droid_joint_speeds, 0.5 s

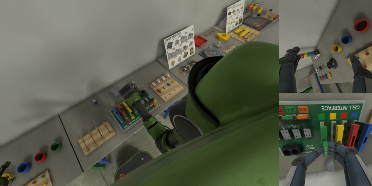R joints 0 -4 109 -33 -93 -95, 472 -260 124, 16 13 -98, -7 99 12, 5, tips 0 -11 144, 12 12 146, -12 11 147. L joints 36 1 120 0 -109 0, 473 511 248, 63 47 -62, -50 -37 -78, 126, tips 0 75 145, 12 -74 147, -12 -74 147. Torso joints 775. Base. Head -37 57. Camera 88 -41 927, 43 -33 -84, -60 -80 0

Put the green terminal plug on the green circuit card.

[0.00, 0.00, -0.03, 0.00, 0.03, 0.02, 1.00, 0.000, 0.000, 0.000, 0.000, 0.000, 0.000, 0.000, 0.000, 0.000, 0.00, 0.00, 0.00, 0.00, 0.00, 0.00, 0.00, 0.000, 0.000, 0.000, 0.000, 0.000, 0.000, 0.000, 0.000, 0.000, 0.000, 0.000, 0.000, 0.000, 0.00, 0.00]
